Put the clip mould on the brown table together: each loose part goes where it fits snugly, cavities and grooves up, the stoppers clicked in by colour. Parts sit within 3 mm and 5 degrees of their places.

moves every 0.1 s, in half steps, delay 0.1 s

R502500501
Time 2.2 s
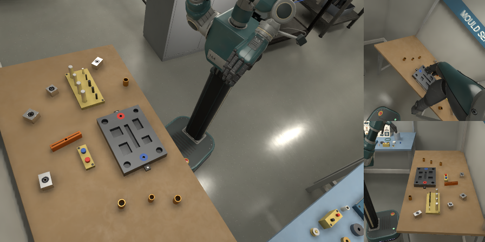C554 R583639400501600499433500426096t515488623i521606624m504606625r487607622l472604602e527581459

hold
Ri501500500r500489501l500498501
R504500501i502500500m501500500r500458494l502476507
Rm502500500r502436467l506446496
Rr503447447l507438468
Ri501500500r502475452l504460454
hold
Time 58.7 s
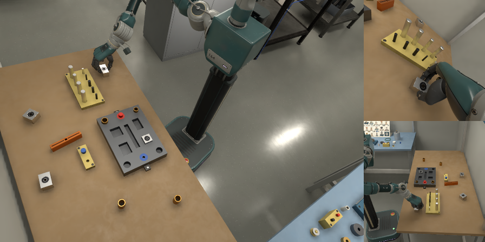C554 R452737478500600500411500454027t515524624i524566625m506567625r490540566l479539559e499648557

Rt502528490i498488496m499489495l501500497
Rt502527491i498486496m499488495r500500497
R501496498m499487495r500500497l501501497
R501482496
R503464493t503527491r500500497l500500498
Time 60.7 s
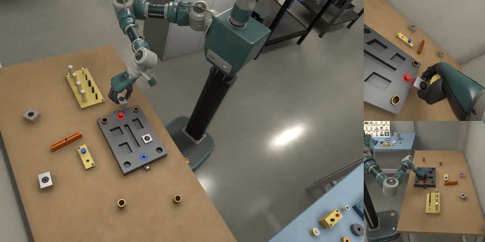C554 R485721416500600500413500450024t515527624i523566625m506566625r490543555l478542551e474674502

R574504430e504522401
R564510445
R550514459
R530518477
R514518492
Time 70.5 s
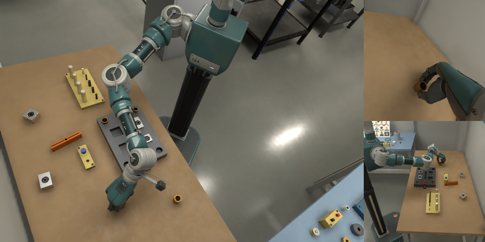C554 R495736313500600500437500422022t515526625i524564626m506564626r491540566l479539559e480680411

Rt501512497m500495498r500500497
R502490501t501513497i499492498m500493498r500500497l501501497
R501476503
R503456510r499500497
R503436520i499493498r499500497l500500498
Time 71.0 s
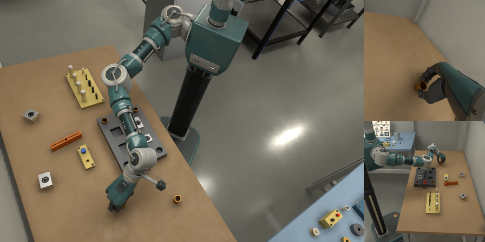C554 R495734313500600500437500422020t515528624i524563625m506563625r491540561l479540555e479680411

R504430540499500502500e463470518
R504440563r500501497l500500498
R504460585
R503478598
R506494603r500501499l500501499
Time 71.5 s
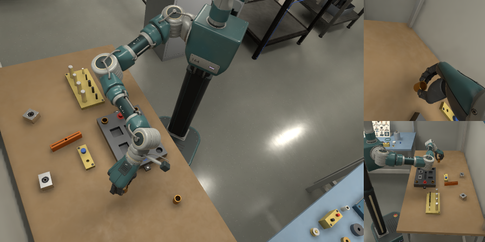C554 R495720326499600499437499422020t515528624i524563625m506563625r490541557l479540552e469674418

R505502598e456506558
R506510586e466504549
R505518566502502501500r499502499l500501499
R504524544
R503524520
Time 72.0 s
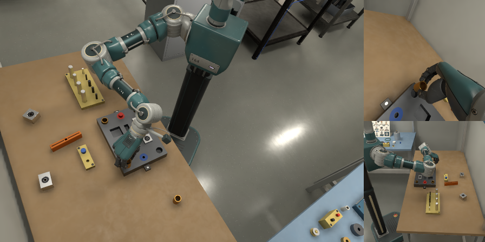C554 R496721349499600499437498422020t515528624i524563625m506563625r490542556l478541551e458676432

R502518505
R504508501
hold
hold
hold
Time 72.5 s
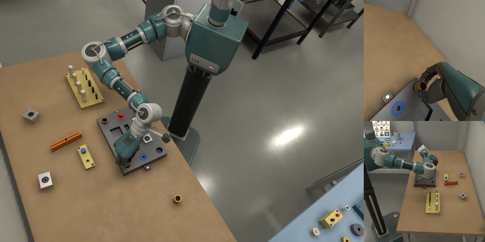C554 R496725351499600499437499423020t515528624i524563625m506563625r490543556l478542551e457678434

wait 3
R503500499
R501500498
R501502498
R500502500498500499500
R500504500
R502506501
